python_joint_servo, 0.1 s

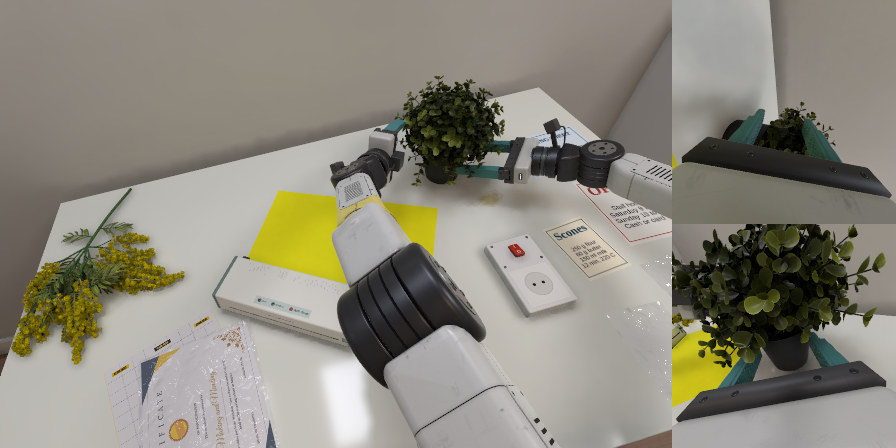R joints 36 101 80 44 -17 33 -91, 930 -118 75, 67 70 -26, 72 -69 0, 80. L joints 12 80 20 43 75 29 -30, 985 42 136, 75 -58 -31, 25 -19 95, 66. Camera 343 293 678, 63 -7 -77, -24 -96 -10
right.servo_j([0.621, 1.767, 1.400, 0.770, -0.302, 0.580, -1.596])
right.gripper.move(0.080)
left.servo_j([0.204, 1.400, 0.347, 0.756, 1.307, 0.499, -0.525])
left.gripper.move(0.066)

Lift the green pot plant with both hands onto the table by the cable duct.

right.servo_j([0.641, 1.765, 1.394, 0.800, -0.304, 0.569, -1.593])
